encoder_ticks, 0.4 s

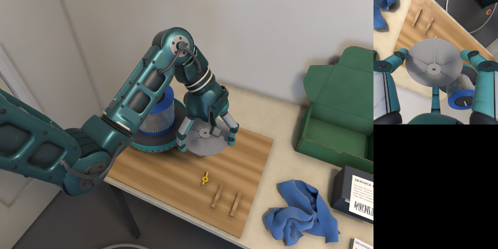R joints 14 12 105 -38 -100 -121, 428 -157 225, 0 0 -100, -8 100 0, 116, tips 0 -70 154, 55 32 153, -57 33 153. Torso joints 839. Base. Camera 51 -294 747, 57 28 -78, 43 -90 -1
2209,2183,3248,1614,916,669,116,0,-70,154,55,32,153,-57,33,153,839,0,0,2048

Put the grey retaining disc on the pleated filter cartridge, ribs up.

2039,2234,3192,1573,830,777,102,0,-51,155,33,12,152,-34,13,152,839,0,0,2048
